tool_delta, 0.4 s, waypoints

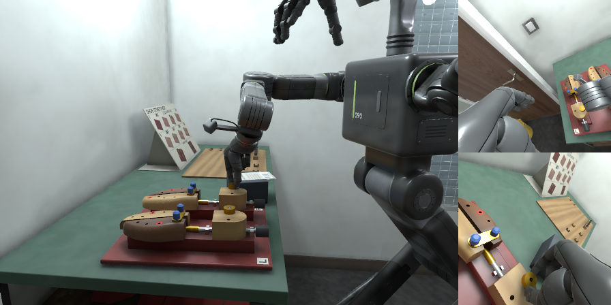R 13 256 777, 1 100 0, -31 0 95, 9, tips 13 30 124, 15 65 125, 7 44 63, -10 43 56, -22 42 51. L 144 -84 573, 0 100 0, 97 0 26, 96, tips 15 12 123, 21 -106 124, 4 -106 125, -13 -107 122, -28 -104 102. Base. Camera 361, 0 22 98, 100 0 0

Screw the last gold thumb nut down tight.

R502500499500501536491t507515496i503485496m500500500r500500500l501499501 L501499500500500500500 B500500500
